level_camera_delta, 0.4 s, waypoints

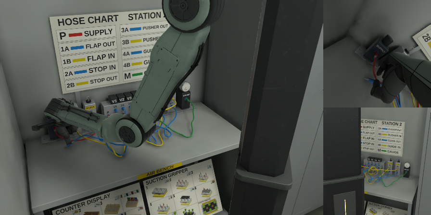R -404 695 1032, 13 99 11, -31 -7 95, 6, tips 22 38 129, 24 75 131, 8 52 89, -13 48 80. Base. Camera 733, 0 46 89, 100 0 0

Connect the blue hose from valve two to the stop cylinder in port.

R503490478519496505501t500500501i500500500m500500500r500500500 B500500500
